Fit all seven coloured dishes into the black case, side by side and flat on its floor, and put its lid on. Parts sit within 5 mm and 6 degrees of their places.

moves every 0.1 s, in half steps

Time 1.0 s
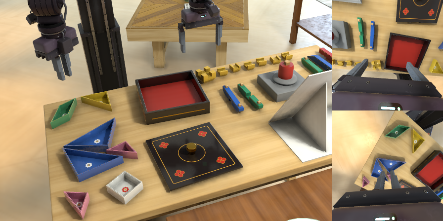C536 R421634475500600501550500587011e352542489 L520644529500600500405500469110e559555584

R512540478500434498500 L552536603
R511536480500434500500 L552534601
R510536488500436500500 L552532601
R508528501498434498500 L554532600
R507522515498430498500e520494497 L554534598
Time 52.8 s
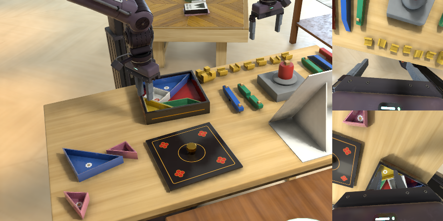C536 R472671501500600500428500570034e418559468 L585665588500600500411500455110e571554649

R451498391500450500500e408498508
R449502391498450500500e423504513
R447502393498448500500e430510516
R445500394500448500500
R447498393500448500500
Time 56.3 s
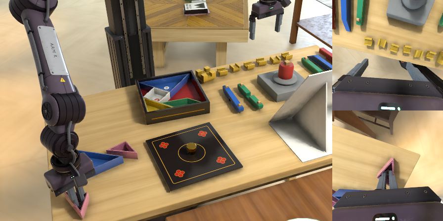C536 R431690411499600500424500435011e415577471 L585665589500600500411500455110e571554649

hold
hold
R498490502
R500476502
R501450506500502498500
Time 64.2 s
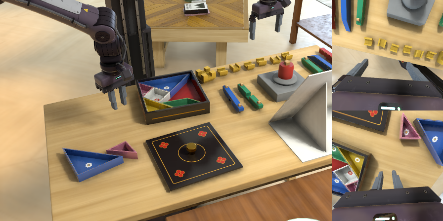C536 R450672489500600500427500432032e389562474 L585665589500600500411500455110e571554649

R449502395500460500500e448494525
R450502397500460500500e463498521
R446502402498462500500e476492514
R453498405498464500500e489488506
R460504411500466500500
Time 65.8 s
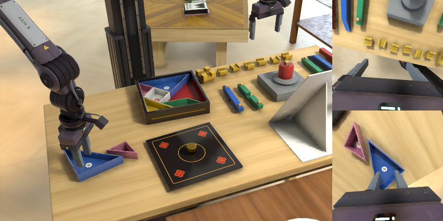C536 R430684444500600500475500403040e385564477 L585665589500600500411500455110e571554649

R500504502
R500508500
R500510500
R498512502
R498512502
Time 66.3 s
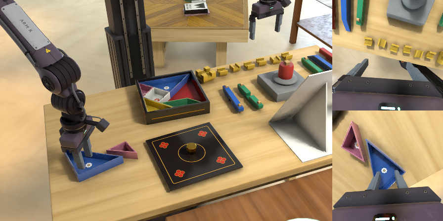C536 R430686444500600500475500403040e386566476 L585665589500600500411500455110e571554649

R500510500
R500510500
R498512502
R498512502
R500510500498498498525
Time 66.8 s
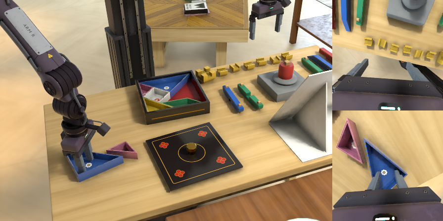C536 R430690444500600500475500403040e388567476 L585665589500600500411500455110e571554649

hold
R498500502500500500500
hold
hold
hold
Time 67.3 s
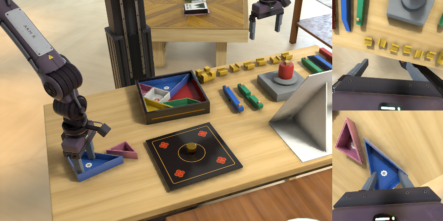C536 R430690444500600500476500403062e388568476 L585665589500600500411500455110e571554649

hold
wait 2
R498488500
R498476500
R500452502
R504430510500504500500
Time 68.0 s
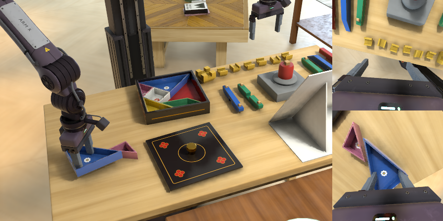C536 R430683444500600500476500403062e385565477 L585665588500600500411500455110e571554649

R516420524500510500500
R531424539500514500500
R551446562500522500500e502482498
R569470581500530500500
R577486592502532500500
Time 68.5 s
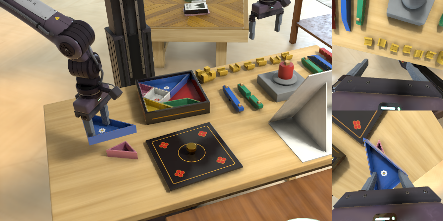C536 R441669458500600499459499409062e382559478 L584665589500600500411500455110e571554649

R579492592502532500500
R579496592500534500500
R581498592500534500500e574522473
R581500594502534500500e583522474
R581498592502534500500e594526480
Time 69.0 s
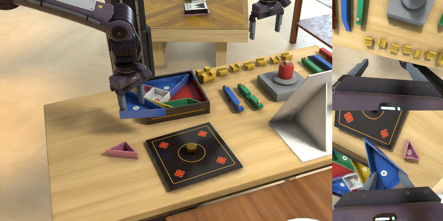C536 R466668486500600500430500428062e399565471 L585665589500600500411500455110e571554649

R584500589500536500500e603534486
R586502587500536500500e608534493
R584502587500534498500e610532503
R582500587500534498500e617514510
R578500588502534500500e619508520
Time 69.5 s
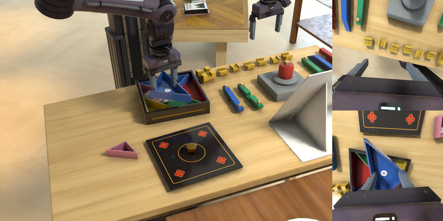C536 R490669510500600500411500455062e430573471 L585665589500600500411500455110e571554649

R571500583500532500500e615502529
R559506573500526500500e595506532
R551514558500522498500e571518534
R535526541502516498500e548526532
R525532526502510498500
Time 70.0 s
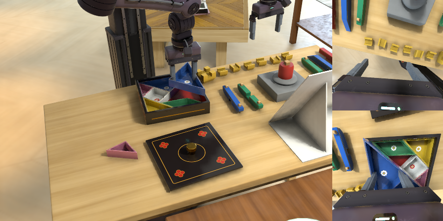C536 R505674526500600500403500475062e453576479 L585665589500600500411500455110e571554649

R510526512500506500500
R501514506
hold
hold
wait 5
R496500501
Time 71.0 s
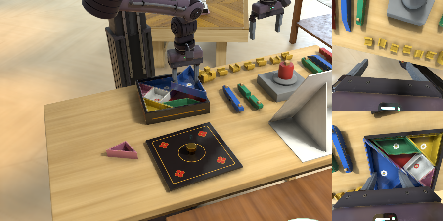C536 R506677527499600500403499477062e455579482 L585665589500600500411500455110e571554649

R494504503
R492506503
R494504501
R496504501
R500506500
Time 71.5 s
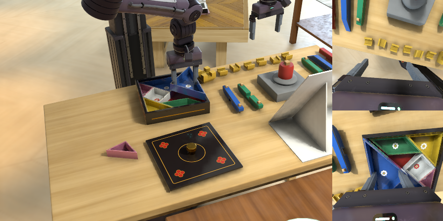C536 R505679527499600500403499477062e455580482 L585665589500600500411500455110e571554649

R500508500
R498508500
R496510501
R498510500
R498508502
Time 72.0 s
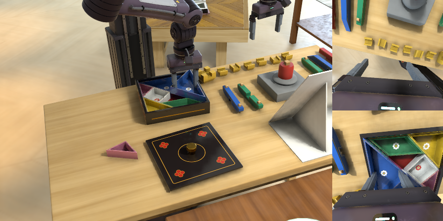C536 R505682527499600500403499477062e455582483 L585665589500600500411500455110e571554649

R498508502500500498500
R496510501
R496510501
R498508502
R498508502
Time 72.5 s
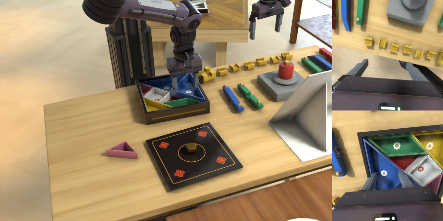C536 R505685527500600500403500477062e455583483 L585665589500600500411500455110e571554649

R496510501
R498510500
R498508502
R498504502
hold
hold
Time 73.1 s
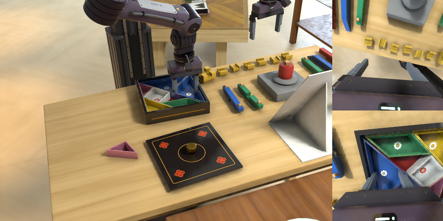C536 R505687527500600500403500477062e455584484 L585665589500600500411500455110e571554649

R498502502500500500490
R498502502500500500490
R498502500500500500490
hold
R498498500500500500495 L498498500
hold
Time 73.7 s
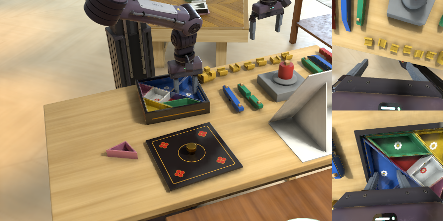C536 R505688527500600500403500477052e455585484 L585665589500600500411500455110e571554649

R496498501
R496500501500500500504
hold
hold
R498494502
R498484500
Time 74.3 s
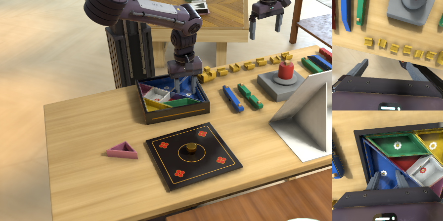C536 R505687528499600500403499477046e455585484 L585665589500600500411500455110e571554649

R497470496
R493448493500498498500
R485436484500492500500
R472442466500482500500
R458458442500472500500
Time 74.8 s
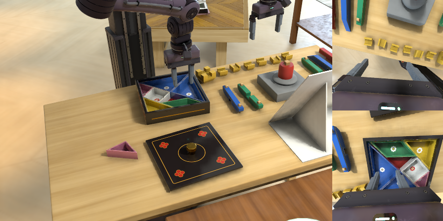C536 R502674523500600500405500470046e450577478 L585665589500600500411500455110e571554649

R442478423500464500500
R432492410500458500460e419454463
R427498405500454500460e416452470
R428500403500452500460
R428502403500452500460
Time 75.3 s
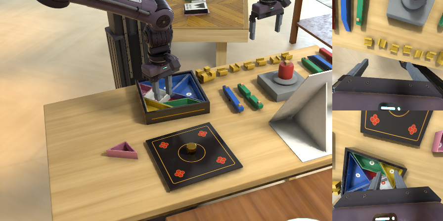C536 R485672499500600500424500435029e428564469 L585665588500600500411500455110e571554649

R428502403500454500472
R427502405500454500500
R427502409500454500500e424482505
R430502415500454500500e429500510
R436508422498458500500e439512513
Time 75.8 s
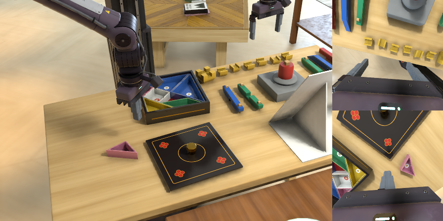C536 R465672472500600500459500409000e405559469 L585665589500600500411500455110e571554649

R448524434498466500500
R460538446500474500500
R473546460500482500500e500526502
R484542476500488500500e499536504
R490528492
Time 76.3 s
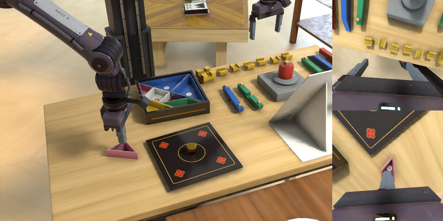C536 R456682459500600501481501402000e400565471 L585665588500600500411500455110e571554649

R495512497
R498504500
hold
hold
hold
R498500500
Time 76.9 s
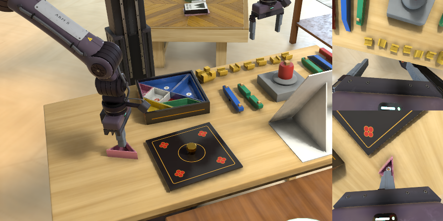C536 R456684459500600500481500402000e401566471 L585665589500600500411500455110e571554649

R498504500500498500500
R498508502500496500500
R498510502
R498510500
R498510500
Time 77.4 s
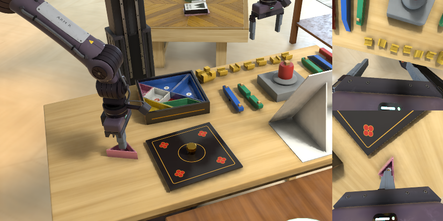C536 R456686458500600500483500402000e402567471 L585665589500600500411500455110e571554649

R498510500
R498510500
R498510500
R498510502498500500514
R498506502498500500513
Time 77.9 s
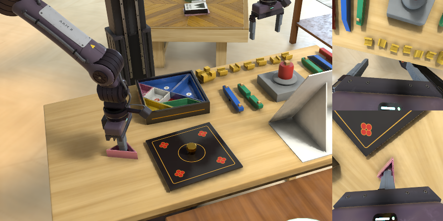C536 R456689458500600500483500402000e403569471 L585665588500600500411500455110e571554649

R498502500
hold
hold
hold
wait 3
R498490502
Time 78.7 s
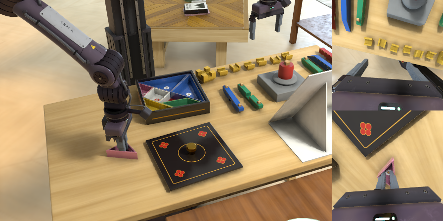C536 R456690458500600499483499402011e403569471 L585665589500600500411500455110e571554649

R500474502
R503450504
R503432508
R512426520500496498500
R523430539502492500500
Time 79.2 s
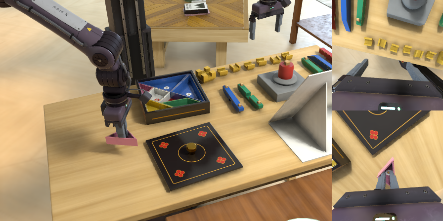C536 R458676461500600499484499401011e398562471 L585665588500600500411500455110e571554649

R538450565502486500500
R553472584500484500500e541494489
R561488595500482500500e565502487
R563496597500480500500
R565500604500480500500
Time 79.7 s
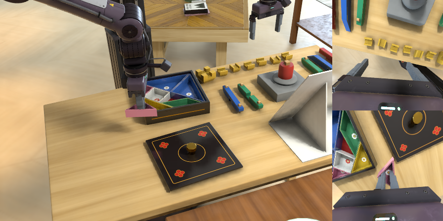C536 R472668483500600500499500400011e410561469 L585665589500600500411500455110e571554648

R563502609500480500500
R560500603500480500500
R555498596500482500500
R548504581500484500500
R540514566500486500500
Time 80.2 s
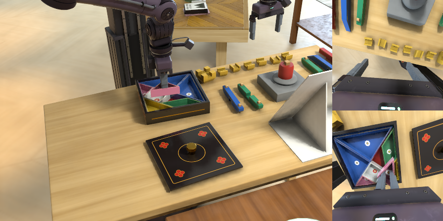C536 R489669510500600499517499401011e435568471 L585665589500600500411500455110e571554648

R529526548502490498500
R516534532502494498500e537520516
R507528517e524512510
R503516506500498500500e511510506
hold
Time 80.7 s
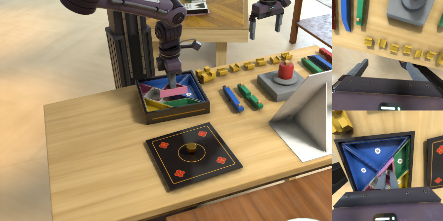C536 R494676517500600500522500403011e444573474 L585665588500600500411500455110e571554649

R498500500
hold
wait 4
R496500499
R493504495
R491506495
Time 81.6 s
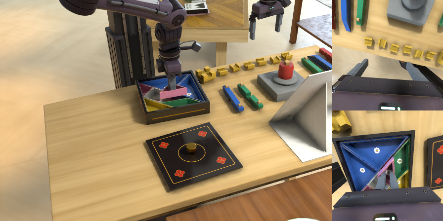C536 R493677517500600500523500403011e444573474 L585665589500600500411500455110e571554649

R493506497
R498506498
R498508500
R498510502
R498510502
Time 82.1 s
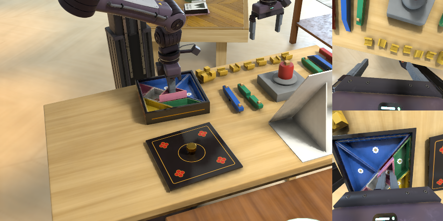C536 R493680516500600500523500403011e443574475 L585665589500600500411500455110e571554649

R498508500
R496508499
R496510499
R498510500
R498508502
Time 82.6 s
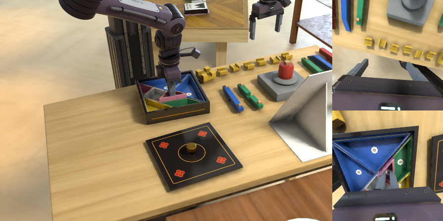C536 R493683516500600500523500403011e443576475 L585665589500600500411500455110e571554649

R498508500
R498508500
R496508501
R496510501
R498510500
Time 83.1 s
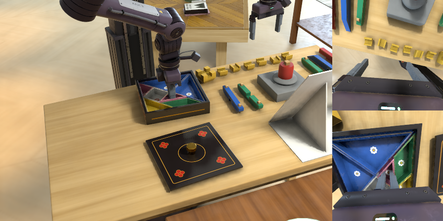C536 R493686516500600500523500403011e444577476 L585665589500600500411500455110e571554649

R498510500
R498506500
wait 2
R498500500500500500495
R498500500500500500495
R498500500500500498495
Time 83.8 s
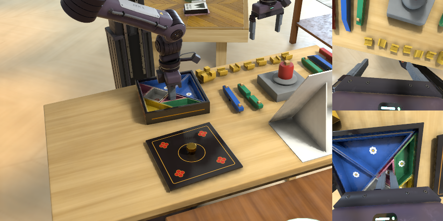C536 R493687516500600500523500403011e444578476 L585665589500600500411500455110e571554649

hold
R498498500500500500495
hold
R498496500
R496490501
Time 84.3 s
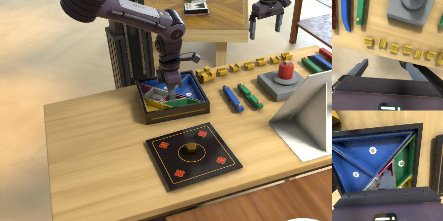C536 R493686516500600500523500403000e444578476 L585665589500600500411500455110e571554649

R496476499
R495456497
R499444484
R504446465500498500500
R509456444500496500500
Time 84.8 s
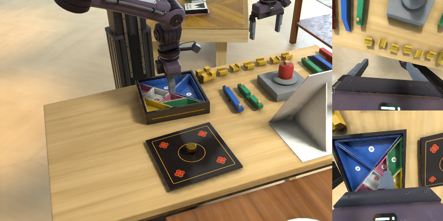C536 R494674510500600500524500403000e441571473 L585665589500600500411500455110e571554649

R514472418500494500500
R521486399500494500540
R523494388500494500540
R521500387500494500540
R517502389500494500540
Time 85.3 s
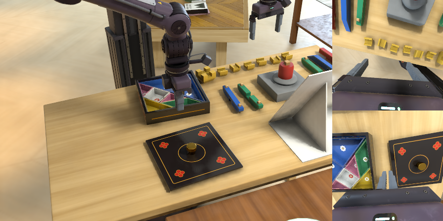C536 R500672481500600500529500404014e437564471 L585665588500600500411500455110e571554649

R516500394500494500540
R517500402500494498532
R517506412498494498500
R516516426498496500500
R514526443500496500500
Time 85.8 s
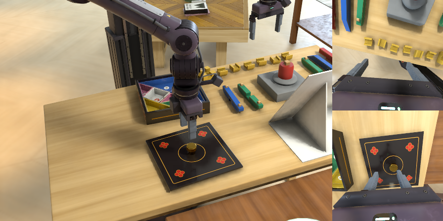C536 R505675457500600500534500406053e443565473 L585665588500600500411500455110e571554649

R508534462
R503532479
R499522492
R498510498
hold
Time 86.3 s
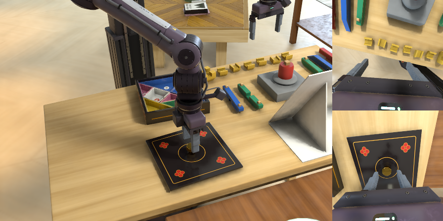C536 R506681452500600500535500406053e448570475 L585665589500600500411500455110e571554649

hold
hold
R498502502
R499506504
R499508506
R499510504
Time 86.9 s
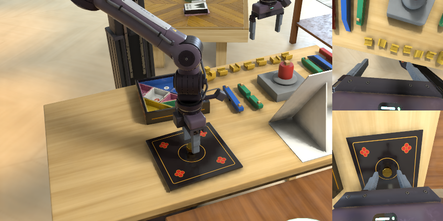C536 R507682453500600500535500406053e449571476 L585665589500600500411500455110e571554649

R498510502
R498510502
R498510502
R498510502
R498508500
